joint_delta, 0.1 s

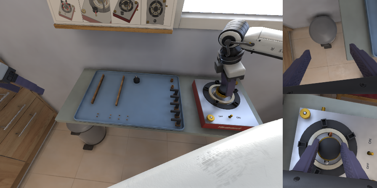R joints 74 79 -81 110 -109 105 -36, 350 -503 102, -17 -37 -91, -91 42 0, 51. L joints 96 51 -97 85 -89 70 -172, 590 286 144, 28 -13 -95, -44 -90 0, 93. Torso joints 339. Base. Head -20 52. Camera 141 -26 521, 58 -21 -79, -34 -94 0

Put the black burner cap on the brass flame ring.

R499498500500499499502495 B500500500 E500500
